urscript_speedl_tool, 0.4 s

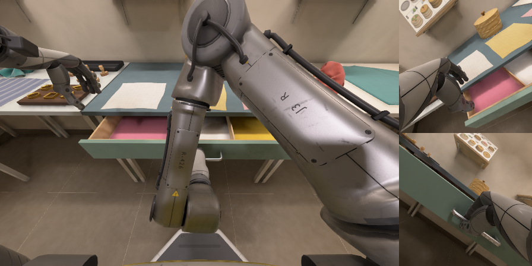R -31 440 281, -5 83 56, -8 -56 83, 0, tips 18 45 133, 18 59 134, 7 48 68, -11 46 60. L -316 201 337, 0 99 10, 0 10 -99, 55, tips 13 -15 134, 24 -86 136, 7 -86 135, -11 -87 131. Base. Head 0 46. Camera 1154, 0 72 69, 100 0 0

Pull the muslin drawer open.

speedl(in_tool([0.006, -0.040, -0.028, 0.06, 0.00, -0.01]), a=5) # right
rq_move(254) # right
set_thumb([0.000, -0.004, 0.003]) # right
set_index([-0.002, 0.002, 0.002]) # right
set_middle([0.000, 0.000, 0.000]) # right
set_ring([0.000, 0.000, 0.000]) # right
speedl(in_tool([0.000, 0.000, 0.000, 0.00, 0.00, 0.00]), a=5) # left
rq_move(120) # left
set_thumb([0.000, 0.000, 0.000]) # left
set_index([0.000, 0.000, 0.000]) # left
set_middle([0.000, 0.000, 0.000]) # left
set_ring([0.000, 0.000, 0.000]) # left
set_base([0.000, 0.000, 0.000])
set_head([0.00, 0.00])
